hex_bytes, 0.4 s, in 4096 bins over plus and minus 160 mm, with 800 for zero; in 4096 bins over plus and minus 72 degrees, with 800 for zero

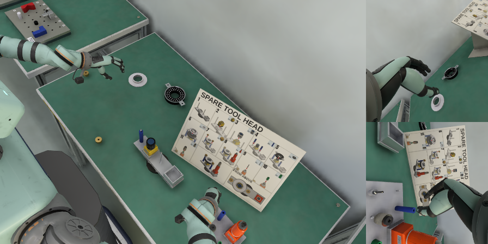R 204 949 307, 43 90 -7, 22 -3 97, 15, tips 13 20 104, 13 58 105, 5 36 63. L -177 868 784, 43 89 10, -79 43 -44, 43, tips 12 -11 105, 20 -67 105, 5 -67 105. Base. Camera 1080, 8 83 55, 100 -10 0

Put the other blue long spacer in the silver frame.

7DA7D68968187F47F6D00800800800800800800800800800800800800800800800780800800800800800800800800800800800800
